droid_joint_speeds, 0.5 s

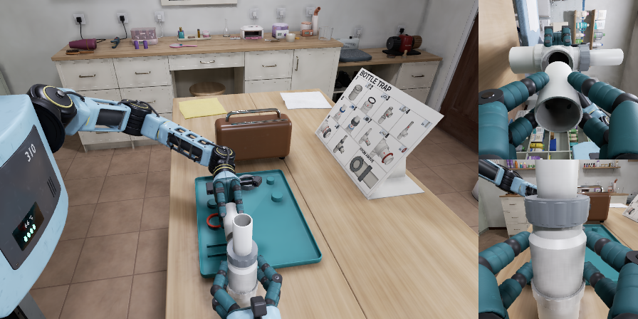R joints 40 55 -59 95 -21 58 168, 452 -81 140, -2 100 0, 100 2 -1, 46, tips 19 -32 130, 19 31 131, -19 31 131, -19 -32 131. L joints 43 55 -65 97 -18 52 -107, 450 62 139, 0 -100 0, -4 0 100, 17, tips 19 16 130, 19 -17 130, -19 -16 130, -19 16 130. Torso joints 705. Base. Camera 398 -419 608, 12 83 -55, 99 -15 -1

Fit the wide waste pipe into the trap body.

[0.00, 0.00, 0.00, -0.01, 0.00, 0.01, 0.00, 0.72, 0.000, 0.000, 0.000, 0.000, 0.000, 0.000, 0.000, 0.000, 0.000, 0.000, 0.000, 0.000, 0.13, -0.22, -0.06, -0.24, -0.08, 0.15, 0.07, 0.99, -0.001, 0.002, 0.002, 0.002, 0.001, 0.000, 0.002, 0.000, 0.002, 0.002, -0.002, 0.000, 0.000, 0.000, 0.000, 0.000]
